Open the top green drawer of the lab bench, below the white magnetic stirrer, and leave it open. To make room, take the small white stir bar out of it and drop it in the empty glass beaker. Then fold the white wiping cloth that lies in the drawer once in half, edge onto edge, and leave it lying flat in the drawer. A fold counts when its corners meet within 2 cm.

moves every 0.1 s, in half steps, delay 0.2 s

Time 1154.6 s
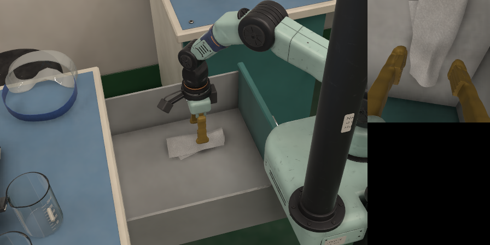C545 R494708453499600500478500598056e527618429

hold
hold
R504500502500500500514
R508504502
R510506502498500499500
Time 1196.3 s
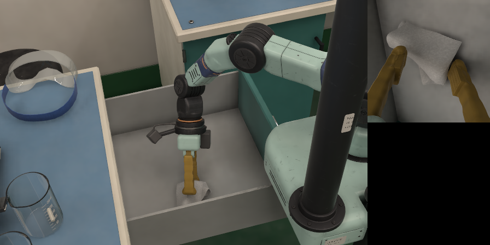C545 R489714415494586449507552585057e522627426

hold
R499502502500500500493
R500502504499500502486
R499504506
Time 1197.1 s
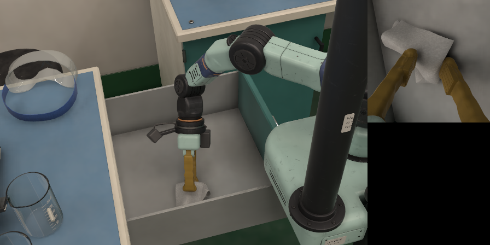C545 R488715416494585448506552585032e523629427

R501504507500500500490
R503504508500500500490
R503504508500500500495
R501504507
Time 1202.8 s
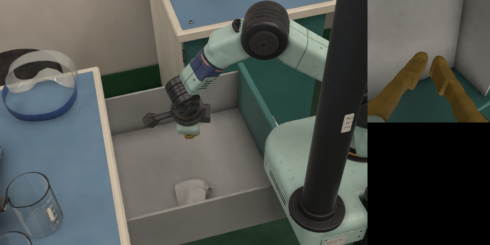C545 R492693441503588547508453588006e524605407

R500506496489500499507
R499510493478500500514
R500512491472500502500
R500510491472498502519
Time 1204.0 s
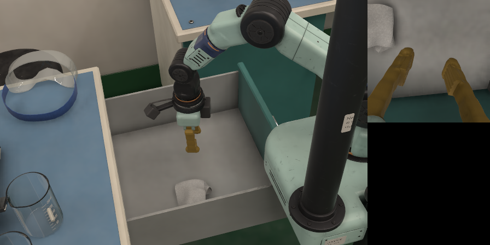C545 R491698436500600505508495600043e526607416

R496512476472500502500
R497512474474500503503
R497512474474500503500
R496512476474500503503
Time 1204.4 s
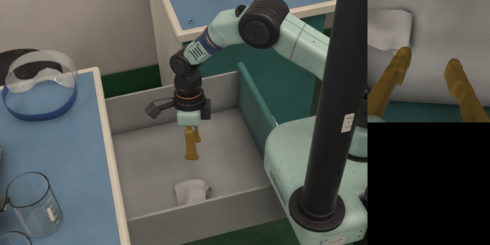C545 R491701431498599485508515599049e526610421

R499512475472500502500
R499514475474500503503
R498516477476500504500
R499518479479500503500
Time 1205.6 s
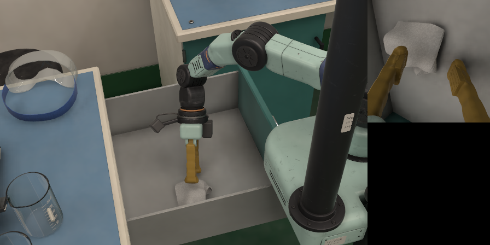C545 R490713421494585447507553584055e524629429

R498500499500498500504
R498500495502496501500
R497500492504496502500
R497502492504496500500
R497502492504496500500
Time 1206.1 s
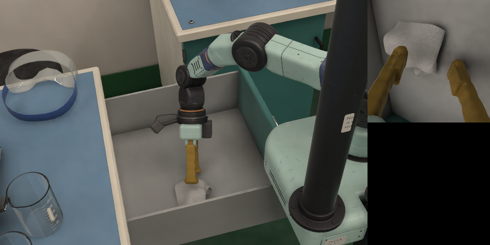C545 R490713421495585447506553585057e524629429

R497504492504494500500
R497502492
R497502492502496501500
R499500493504496500500
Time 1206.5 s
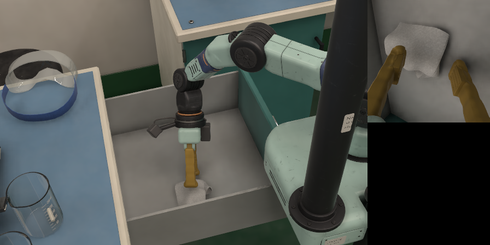C545 R489713419496587450502550587059e523628427

R499500493504494500500
R499500493504496500500
R499500493
R499500493502500501504
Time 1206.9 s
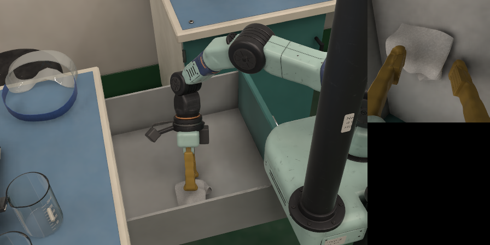C545 R489713417498588452500548588059e522627426

R499500493502500501500
R499500493
R501500494503500499500
R501500494
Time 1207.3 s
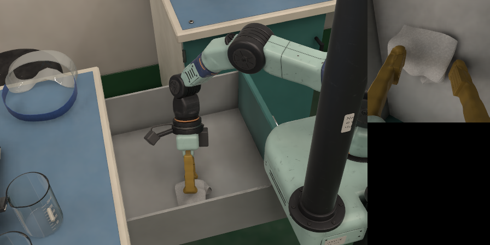C545 R488713416498589454499546589059e522626424

R501502494502500501500
R501502494502500501500
hold
hold
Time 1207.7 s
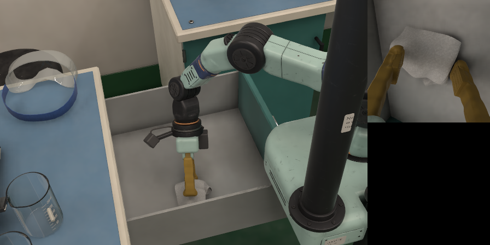C545 R488714414498589455499545589063e521625423

hold
R501502503500500500491
R502506505501500498483
R503506508
R503504508500500500475
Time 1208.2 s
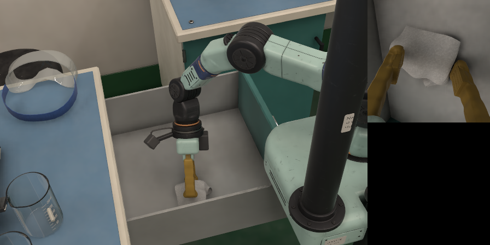C545 R488714414498590456499544590063e521625423

R501502507
R500504509500500500485
R500504509
R501504507500500500493
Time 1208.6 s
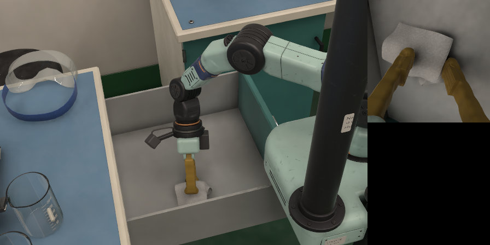C545 R489715416499590456499544590038e521626424

R501502507
R500502509500500500490
R500502509500500500490
R501504507500500500495
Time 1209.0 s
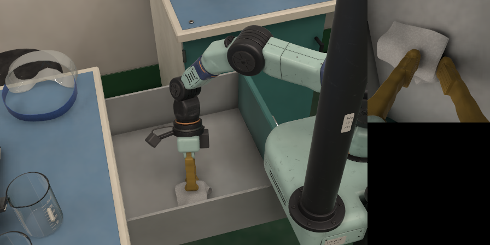C545 R489716417499590456499544590024e522628425

R501504507
R501504507500500500497
R501504507
R499504506
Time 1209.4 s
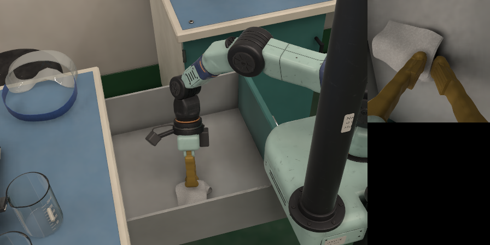C545 R489716419499590456499544590009e522629425

R500502504
hold
hold
hold
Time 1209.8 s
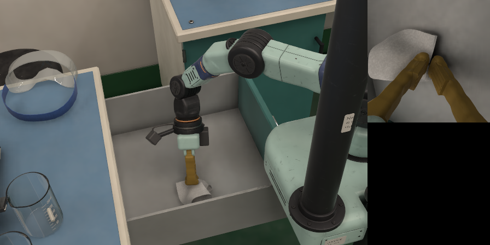C545 R489717420499590456499544590002e522631426

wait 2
R500494500
R500488500
R500486500
R500486500
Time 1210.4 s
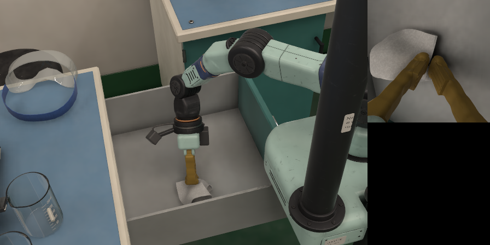C545 R489717420499590456499544590002e522630426

R500488500
R501488503
R501488503
R499488502
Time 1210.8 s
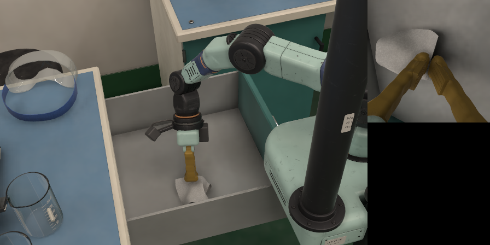C545 R489714420499590456499544590002e522628426

R500492500
hold
hold
hold
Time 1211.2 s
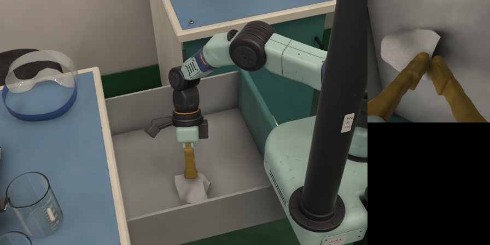C545 R489712421499590456499544590002e523626426

R501490503504500500500
R503480504508500502500
R503474504511500501500
R502474501509500500500
R499476502509502500500
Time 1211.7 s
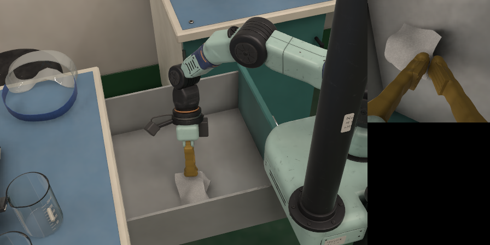C545 R489710421498591459499541591002e523623425

R498476504509502500500
R500476504510500498500
R502476505512500499500
R501476507512500499500
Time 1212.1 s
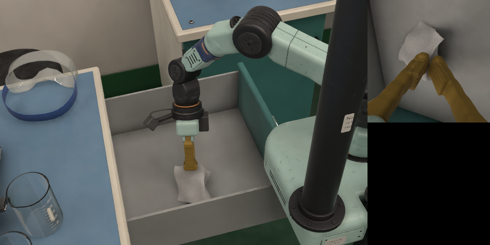C545 R489704422498594465500535594002e524616423

R499476506512500499500
R501476507512500499500
R500476509513500500500
R501480512515500501500
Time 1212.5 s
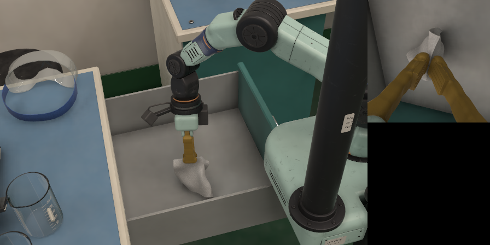C545 R489699423498596473500527596002e525611420

R502482514515500501500
R501484516514500498500
R501484516514500498500
R503488517516500499500
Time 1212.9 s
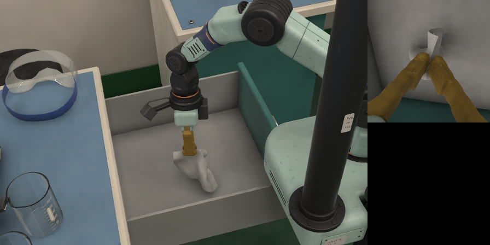C545 R489695425498599483500517599002e527606417

R503490517518500500500
R502494519518500500500
R502494519520500501500
R502496519521500499500
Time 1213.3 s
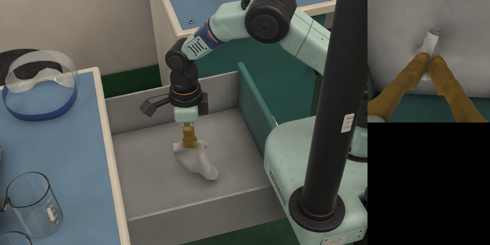C545 R490692429499600495500505600002e528604415

R502496519519500498500
R503498521519500498500
R503498521520500501500
R502498519520500501500
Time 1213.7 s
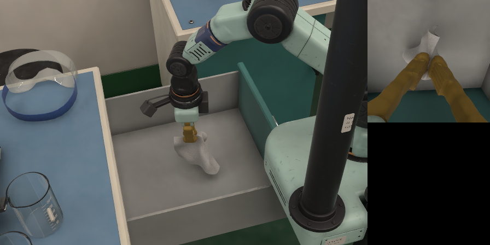C545 R490691433499600508500492600002e528602413

R501498516518500500500
R503500512519500498500
R503502512519500498500
R503500512518500500500
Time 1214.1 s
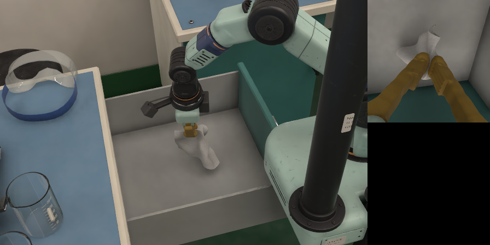C545 R490690437499598522500478598002e528602411

R502500510518500500500
R502500510518500500500
R501502512518500500500
R501502512516500499500
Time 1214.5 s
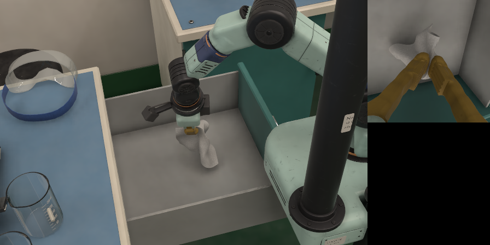C545 R491691439500594534500466594002e527602409

R502500510515500501500
hold
hold
R500500500
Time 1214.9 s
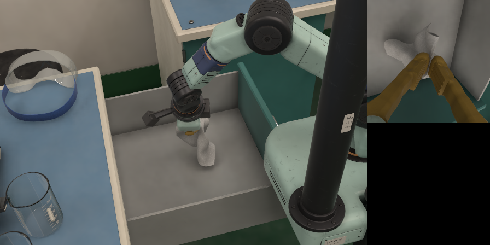C545 R491691441500589545500455589002e526603407

hold
hold
hold
hold
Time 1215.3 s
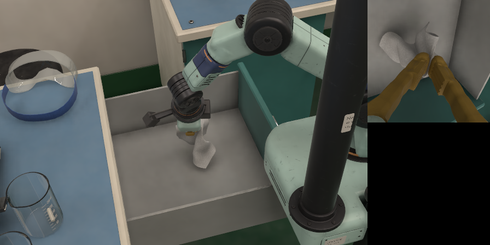C545 R491691442500589546500454589002e526603407

hold
hold
hold
hold
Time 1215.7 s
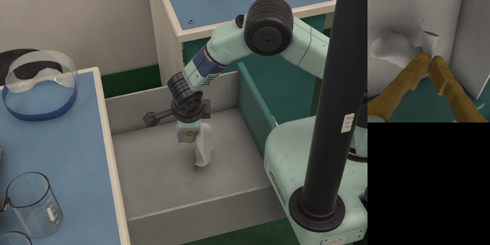C545 R491691442500589546500454589002e526603407

hold
hold
hold
hold
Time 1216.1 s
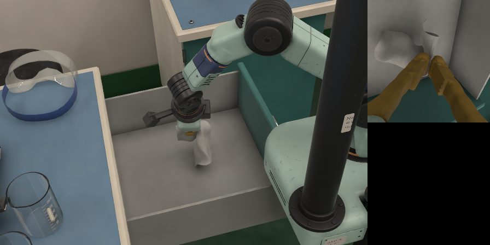C545 R491691442500589546500454589002e526603407

hold
hold
hold
hold
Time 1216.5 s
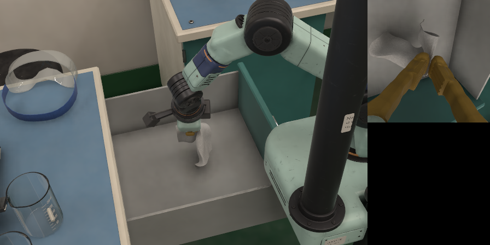C545 R491691442500589546500454589002e526603407

hold
hold
hold
hold
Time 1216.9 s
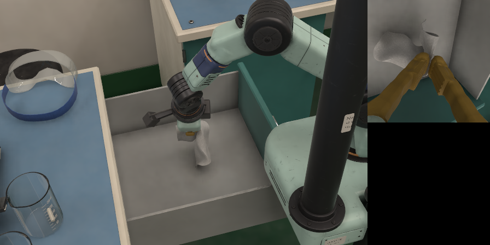C545 R491691442500589546500454589002e526603407

hold
hold
hold
hold
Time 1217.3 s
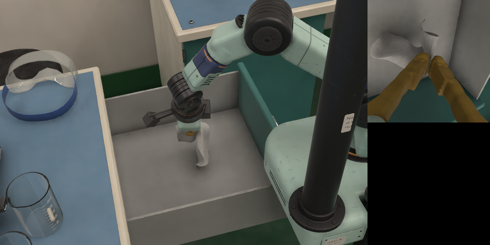C545 R491691442500589546500454589002e526603407

hold
hold
hold
hold
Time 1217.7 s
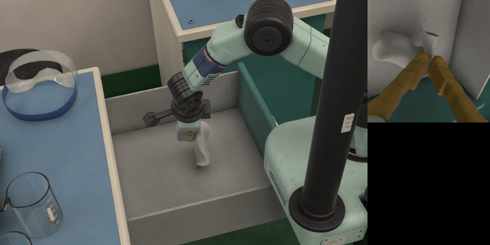C545 R491691442500589546500454589002e526603407

hold
hold
R503494499496498500500
R503488499491498500500
R503482499489498499500
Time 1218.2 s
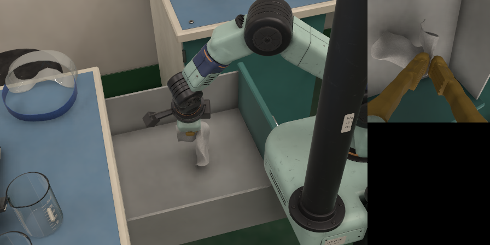C545 R491691441500589546500454589002e526603407

R501482498487498498500
R501482498487498500500
R502484496487498500500
R503486495485498499500
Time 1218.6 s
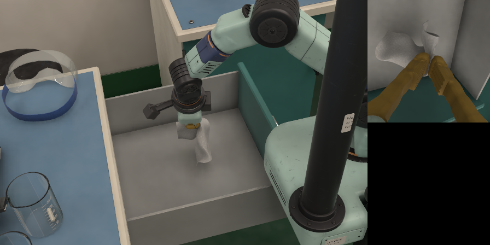C545 R491687441499592538498462592002e528600408

R504488495485498499500
R507490494485496499500
R511490492485496499500
R511492492485498499500
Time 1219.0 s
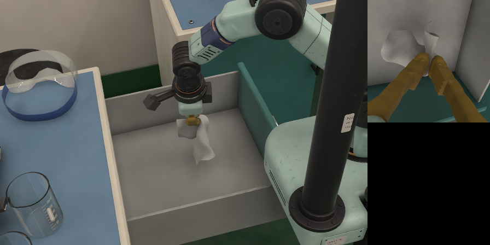C545 R492685440499596528497472596002e531598410

R508492493485498499500
R508492493483498499500
R509492491483498499500
R509490491485498499500
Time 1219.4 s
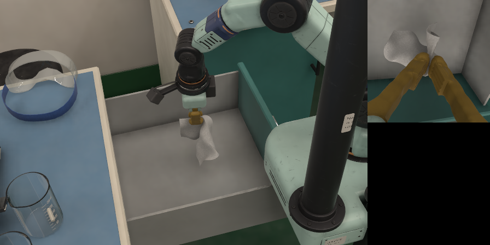C545 R494683439499598518494482598002e533597412

R508490493485498499500
R508492493485498499500
R508494493485498499500
R505496494489498499500
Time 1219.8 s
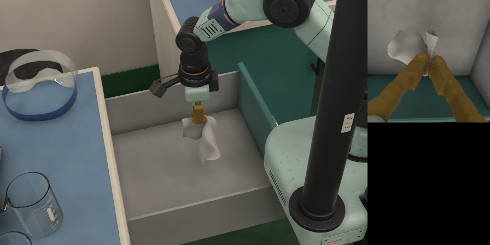C545 R495681437499600506493494600002e535596414

hold
hold
hold
hold
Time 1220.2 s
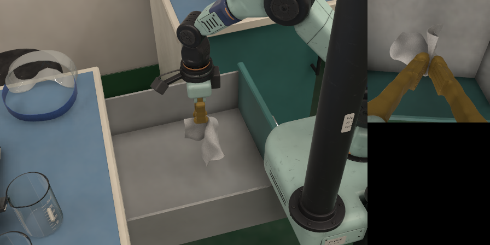C545 R496680436499600500492500600002e535596415

hold
hold
hold
hold
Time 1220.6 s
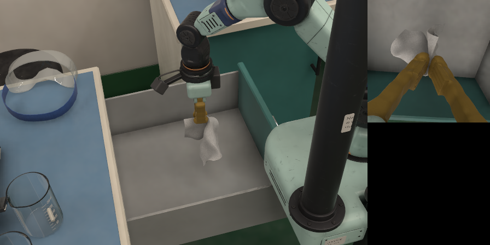C545 R496680436499600500492500600002e535596415

hold
hold
hold
hold
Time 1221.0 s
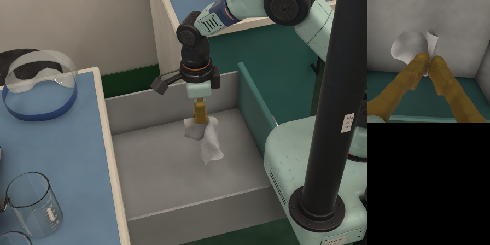C545 R496680436500600500492500600002e535596415

hold
hold
hold
hold
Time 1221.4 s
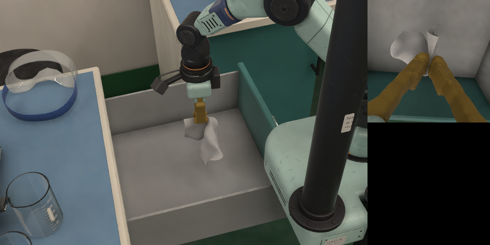C545 R496680436500600500492500600002e535596415

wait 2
R507500494494500499500
R512502488487498498500
R514502485485498499500
R512500484483498499500
R512500484483498499500
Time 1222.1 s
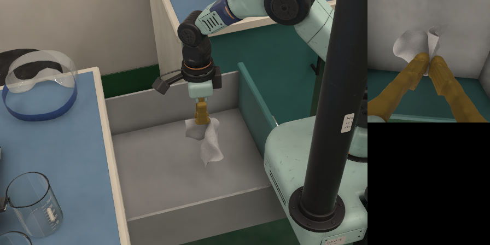C545 R497680435500600496491504600002e536596416

R512500484483496499500
R512500484483496499500
R512500484483496499500
R514500485483498499500
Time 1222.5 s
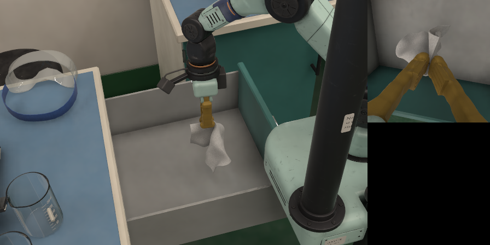C545 R500681431501599484489516598002e536596418

R512500484483498499500
R511500485484498497500
R510500485486496498500
R510500485485496499500
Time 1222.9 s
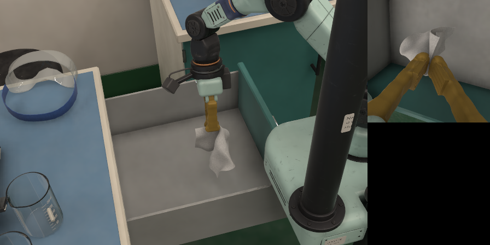C545 R503681428502596472487528595002e536597420

R510500485483498499500
R511500485483498499500
R511498485483496499500
R510498483483496499500
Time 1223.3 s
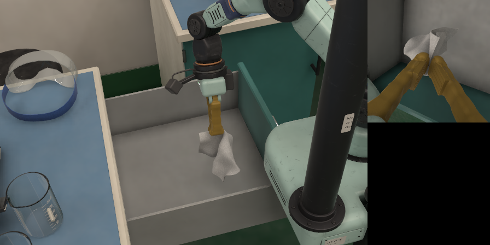C545 R505681425505592462486539591002e536599422

R508498484485498499500
R507498490
hold
R500500500
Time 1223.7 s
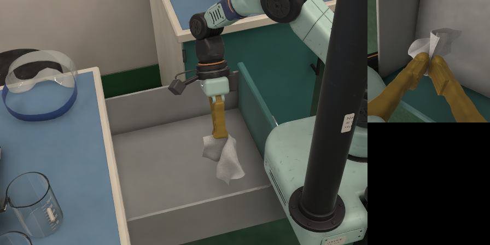C545 R506681421506587451484549586002e536600424

hold
hold
hold
hold
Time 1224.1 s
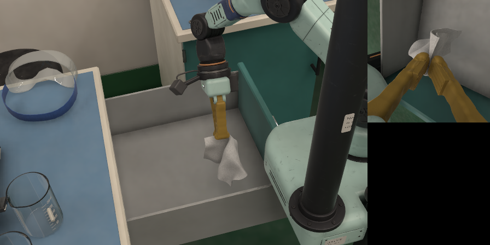C545 R507681421506587450484550585002e536600424

hold
hold
hold
hold
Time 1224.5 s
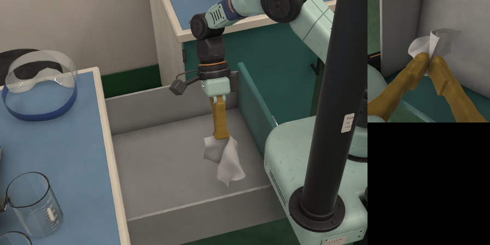C545 R507681421506587450484550585002e536600424

hold
hold
hold
R497498507502502505500
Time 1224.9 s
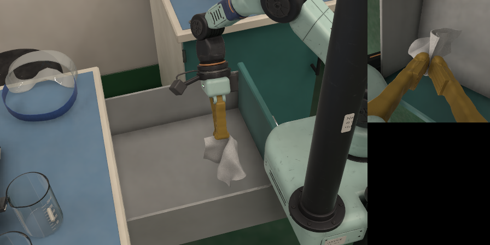C545 R507681421506587450484550585002e536600424

R490494515506504512500
R489492519507506514500
R489492519507506514500
R489492519507506514500
